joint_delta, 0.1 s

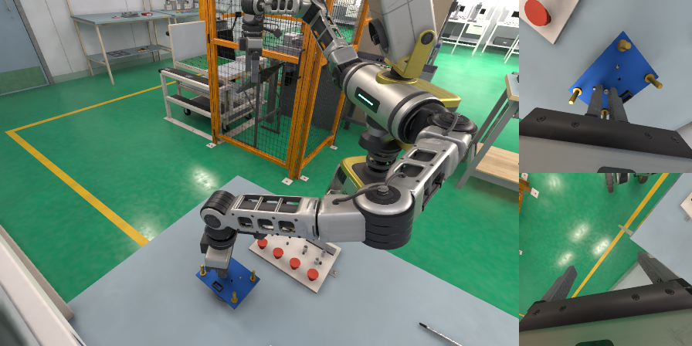R joints -19 125 35 105 -55 91 -147, 377 -317 359, 0 0 -100, 0 100 0, 110. L joints 84 36 -103 68 -88 74 -166, 545 253 65, 0 0 -100, 32 95 0, 12. Torso joints 480. Base. Camera 565 616 647, -20 -76 -61, -98 21 6

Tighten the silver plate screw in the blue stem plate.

L500499503497500503673500
